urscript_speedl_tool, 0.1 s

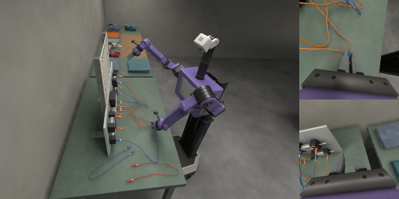R -149 650 1403, -73 67 -10, -14 0 99, 28. L 111 899 796, -22 74 64, 95 0 33, 10. Base. Camera 954, 5 64 77, 100 -8 0

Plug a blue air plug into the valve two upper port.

speedl(in_tool([0.000, 0.000, 0.000, 0.00, 0.00, 0.00]), a=5) # right
rq_move(178) # right
speedl(in_tool([0.098, -0.081, 0.013, 0.60, 0.06, -0.72]), a=5) # left
rq_move(254) # left
set_base([0.000, 0.000, 0.00])
